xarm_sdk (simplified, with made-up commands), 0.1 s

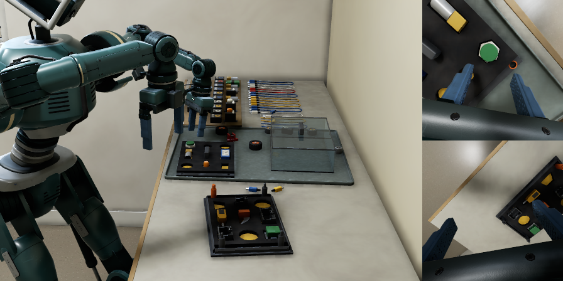R 465 -65 269, 0 0 -100, 0 100 0, 110. L 207 456 66, -7 -13 -99, -88 48 0, 55. Base. Camera 1248 -1104 772, -50 79 -37, 85 53 0
right.set_servo_cartesian([465.1, -64.7, 268.7, 179.9, 0.0, 180.0])
right.set_gripper_position(850)
left.set_servo_cartesian([207.3, 455.8, 65.6, -179.7, -8.6, -118.8])
left.set_gripper_position(424)
base.move(0.0, 0.0, 0.0)

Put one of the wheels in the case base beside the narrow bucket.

right.set_servo_cartesian([465.2, -64.2, 268.8, 179.9, 0.0, 180.0])
left.set_servo_cartesian([209.6, 511.2, 70.7, -180.2, -5.4, -116.2])
base.move(0.0, -0.2, 0.0)
